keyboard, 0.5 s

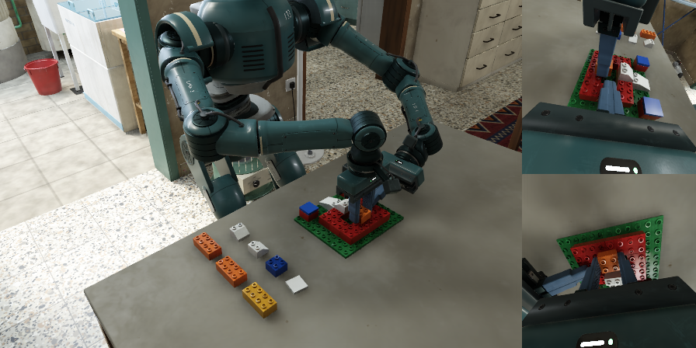R 192 582 699, 5 100 6, -79 8 -61, 31. L 225 586 745, -71 41 -57, -62 1 79, 0. Base. Camera 626, -2 56 83, 100 4 0

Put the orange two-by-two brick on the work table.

R> a1 r7 s1 i5 l2 x31
